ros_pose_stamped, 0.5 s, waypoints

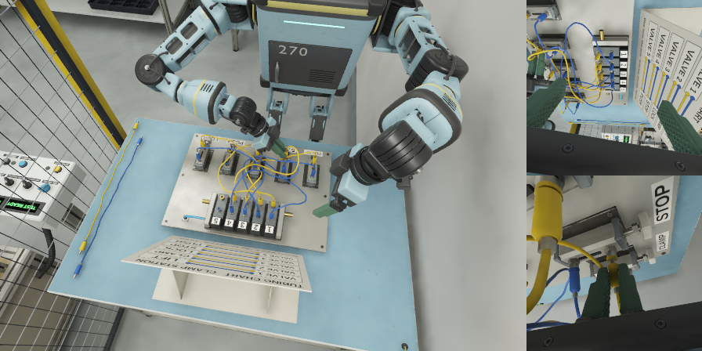R 350 -37 84, 11 67 -73, -98 18 1, 11. L 619 74 342, -9 -37 -93, 97 -25 1, 110. Base. Camera 943 -26 911, -51 -7 -86, -15 99 1
right_pose: {position: {x: 0.3499, y: -0.0368, z: 0.0837}, orientation: {x: -0.596, y: 0.715, z: 0.238, w: 0.279}}
right_gripper: {position: 0.0114}
left_pose: {position: {x: 0.6188, y: 0.0744, z: 0.3420}, orientation: {x: 0.777, y: 0.599, z: -0.150, w: 0.122}}
left_gripper: {position: 0.1096}
base: {forward: 0.0000, left: 0.0000, turn_left: 0.000}

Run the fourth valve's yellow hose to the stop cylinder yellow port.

right_pose: {position: {x: 0.3498, y: -0.0368, z: 0.0676}, orientation: {x: -0.596, y: 0.718, z: 0.235, w: 0.273}}
right_gripper: {position: 0.0002}
left_pose: {position: {x: 0.6197, y: 0.0749, z: 0.3418}, orientation: {x: 0.779, y: 0.596, z: -0.153, w: 0.119}}
base: {forward: 0.0000, left: -0.0001, turn_left: 0.000}
